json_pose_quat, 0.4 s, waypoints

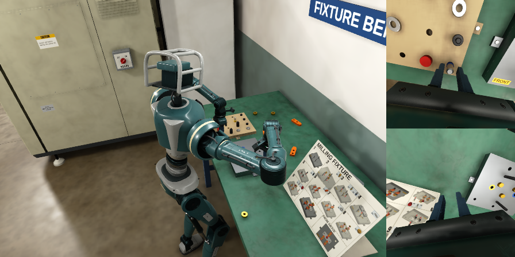R 320 -308 163, 0 0 -100, -20 98 0, 27. L 365 168 53, 0 1 -100, -33 -94 -1, 30. Base. Camera -402 -1025 1085, 35 74 -57, 86 -50 -11
{"right": {"position": [0.320, -0.308, 0.163], "rotation": [0.000, 0.099, -0.995, -0.001], "gripper": 0.027}, "left": {"position": [0.365, 0.168, 0.053], "rotation": [0.004, -0.986, 0.167, 0.001], "gripper": 0.030}, "base": [0.000, 0.000, 0.000]}

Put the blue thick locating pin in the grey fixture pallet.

{"left": {"position": [0.366, 0.168, 0.048]}}
